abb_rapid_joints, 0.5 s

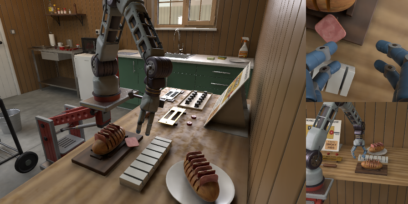R joints 29 32 108 -10 50 -132, 698 -263 68, -21 -4 -98, -34 94 4, 60, tips 19 -38 146, 18 38 146, -18 38 146, -18 -37 146. Torso joints 405. Camera 1030 -850 446, -42 83 -37, 89 45 1
MoveAbsJ [28.5,31.8,107.9,-9.9,50.5,-131.7], vmax, fine, tool0;
g_MoveTo 60.2;
Set_thumb [18.5,-38.3,146.1];
Set_index [18.4,37.9,146.5];
Set_middle [-18.4,37.6,146.4];
Set_ring [-18.4,-37.2,146.1];
Set_torso [405.0];

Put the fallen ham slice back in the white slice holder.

MoveAbsJ [31.6,36.5,100.0,-12.3,58.3,-123.1], vmax, fine, tool0;
g_MoveTo 60.7;
Set_thumb [18.5,-38.5,146.1];
Set_index [18.4,38.3,146.5];
Set_middle [-18.4,38.2,146.4];
Set_ring [-18.4,-37.5,146.2];
